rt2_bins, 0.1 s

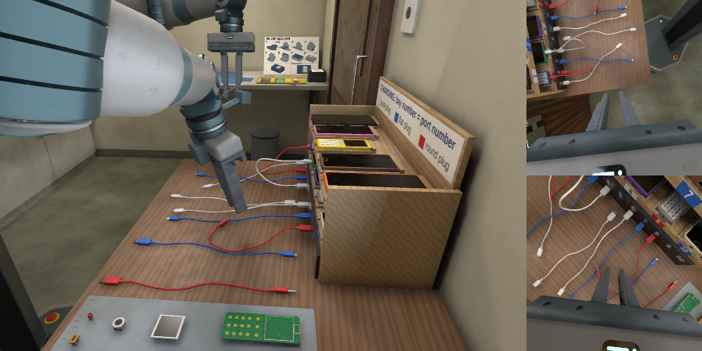R 571 -160 73, 24 9 -97, 38 -92 1, 19. L 605 228 209, -5 -20 -98, -96 26 0, 24. Camera 524 -717 416, 16 88 -45, 98 -18 0

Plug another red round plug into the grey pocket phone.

0 122 131 123 126 132 141 217 128 128 128 128 128 128 207
